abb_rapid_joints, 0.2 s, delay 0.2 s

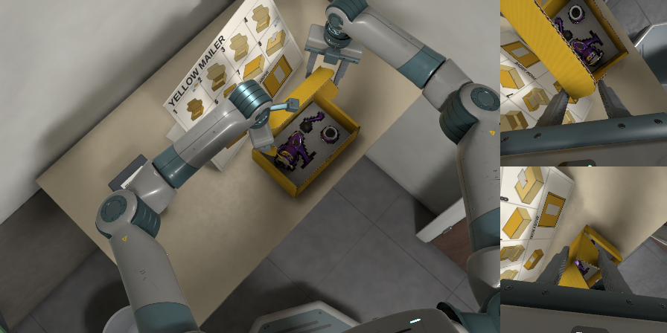R joints 71 23 -73 57 78 -88 -118, 750 -189 1019, -6 12 -99, -49 -87 -7, 60. L joints 63 16 -71 88 62 -91 -24, 640 1 1017, 8 -12 -99, -100 -1 -8, 59. Torso joints 904. Base. Camera 137 149 2368, 30 -7 -95, -26 -96 -1
T_ROB_R: MoveAbsJ [71.5,22.5,-73.2,57.4,78.1,-87.6,-118.2], vmax, fine, tool0;
T_ROB_R: g_MoveTo 59.7;
T_ROB_L: MoveAbsJ [62.9,15.5,-70.8,87.9,61.7,-91.2,-24.1], vmax, fine, tool0;
T_ROB_L: g_MoveTo 58.8;
Set_torso [904.2];
Set_base [0.0,0.0,0.0];

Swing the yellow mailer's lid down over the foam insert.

T_ROB_R: MoveAbsJ [66.9,29.8,-71.8,70.3,76.7,-82.7,-114.0], vmax, fine, tool0;
T_ROB_R: g_MoveTo 58.2;
T_ROB_L: MoveAbsJ [61.0,14.3,-74.3,93.5,55.0,-91.8,-17.5], vmax, fine, tool0;
T_ROB_L: g_MoveTo 57.0;
Set_base [-0.1,0.1,0.0];
